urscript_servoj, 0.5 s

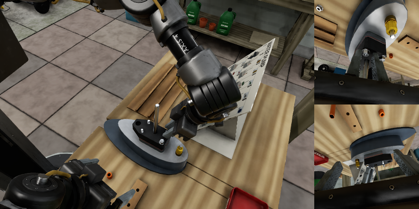R joints 86 27 -98 118 -47 -17 101, 469 -9 992, 17 56 -81, -96 29 0, 110. L joints 96 4 -138 54 -72 55 -41, 551 197 944, -47 -4 -88, 9 -100 0, 22. Torso joints 797. Base. Camera 602 -128 1468, -18 61 -77, 94 34 5
servoj([1.5028, 0.4633, -1.7078, 2.0637, -0.8279, -0.2957, 1.7570]) # right
rq_move(0) # right
servoj([1.6749, 0.0670, -2.4127, 0.9428, -1.2575, 0.9556, -0.7103]) # left
rq_move(204) # left
set_torso([0.797])
set_base([0.000, 0.000, 0.0000])

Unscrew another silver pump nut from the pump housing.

servoj([1.7052, -0.0658, -2.5869, 0.9549, -1.2185, 0.9829, -1.0239]) # left
set_base([0.000, 0.000, -0.0004])
